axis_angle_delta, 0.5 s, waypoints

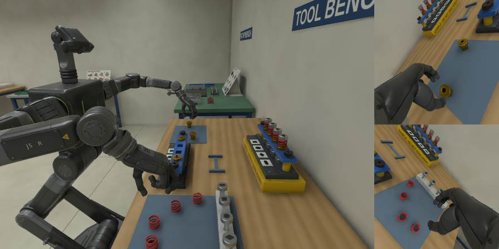R 462 -423 1021, 0 0 -100, 95 30 0, 44, tips 15 17 124, 24 76 125, 7 76 125, -10 41 67, -21 40 59. L 479 466 926, 0 0 -100, -87 49 -1, 52, tips 15 -13 124, 24 -81 125, 6 -80 125, -9 -40 66, -21 -39 59. Base. Camera 591 -853 1359, -9 93 -35, 100 8 -4

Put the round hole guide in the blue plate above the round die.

right position: 0.0 0.0 0.0; rotation: 0.52 0.85 0.00 0.1; gripper: 4.4; thumb: 0.0 0.0 0.0; index: 0.0 0.0 0.0; middle: 0.0 0.0 0.0; ring: 0.0 0.0 0.0; little: 0.0 0.0 -0.1
left position: 0.2 0.1 -4.3; rotation: 0.98 -0.18 0.06 0.3; gripper: 5.2; thumb: 0.0 0.0 0.0; index: 0.0 0.0 0.0; middle: 0.0 0.0 0.0; ring: 0.0 0.0 0.0; little: 0.0 0.0 0.0
base: 0.0 0.0 0.0
